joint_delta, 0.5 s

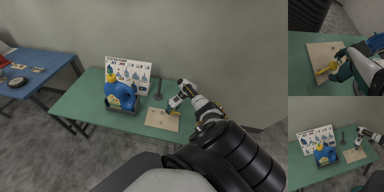R joints 13 47 52 83 -90 -112, 312 -515 63, 0 1 -100, 17 99 1, 61, tips 15 9 124, 24 85 125, 6 85 125, -10 40 66, -21 39 59. Torso joints 405. Base. Head -36 49. Camera 58 -53 804, 52 -39 -76, -59 -81 0

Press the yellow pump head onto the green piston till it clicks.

R506492490487503495482t500510500i500492500m500492500r500500499l500500500 B500500500
